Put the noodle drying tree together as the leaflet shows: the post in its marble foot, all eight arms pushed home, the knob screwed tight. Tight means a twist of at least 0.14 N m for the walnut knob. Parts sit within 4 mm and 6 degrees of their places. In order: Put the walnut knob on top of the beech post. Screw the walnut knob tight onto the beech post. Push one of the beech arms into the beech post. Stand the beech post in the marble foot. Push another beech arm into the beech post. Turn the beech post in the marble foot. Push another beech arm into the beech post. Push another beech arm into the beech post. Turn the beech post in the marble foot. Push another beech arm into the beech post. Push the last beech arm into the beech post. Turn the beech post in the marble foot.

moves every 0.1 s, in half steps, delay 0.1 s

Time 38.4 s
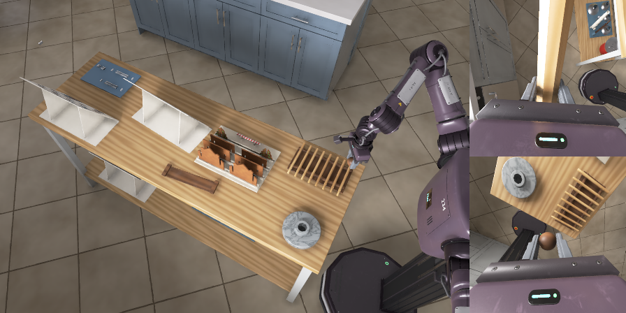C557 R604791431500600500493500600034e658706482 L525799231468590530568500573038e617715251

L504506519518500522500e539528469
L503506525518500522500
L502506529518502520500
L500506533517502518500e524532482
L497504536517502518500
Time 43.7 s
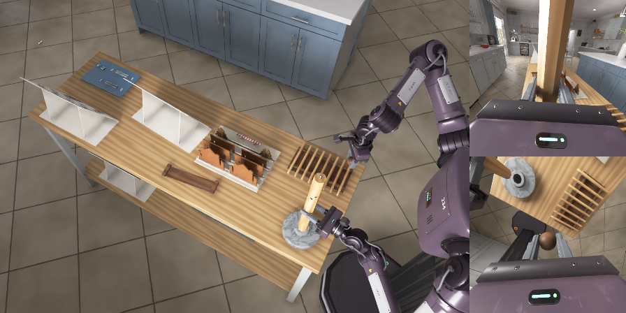C557 R604791432500600500493500600034e657705482 L560812398421501562562501579038e620805282

L507538505500498498500
L501520496
hold
hold
hold
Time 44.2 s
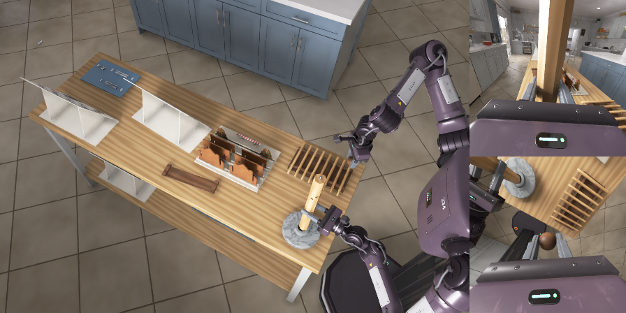C557 R604791432500600500493500600034e657705482 L561819400420502560560501580038e622807284

hold
hold
hold
L499498496
hold
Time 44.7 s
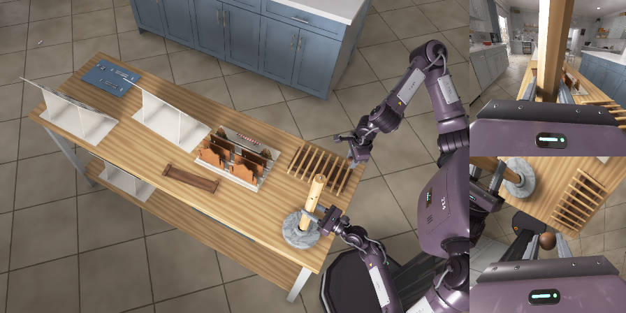C557 R604791432500600500493500600034e657705482 L561819400420502560560501580038e622806284

hold
hold
R488514500500494500500
R471530502500486500500
R454548505500480500500
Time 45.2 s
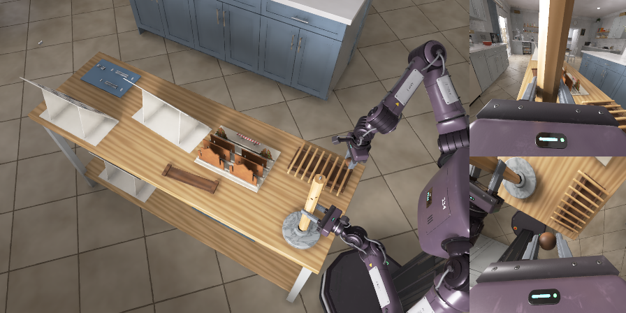C557 R601794432500600500487500599034e654706481 L561819400420502560560501580038e622806284

R442560507500476502500
R438566506502474502500
R436566506502472502500e439516469
R438564506500472502500e442530474
R439562508500472502500e445546481
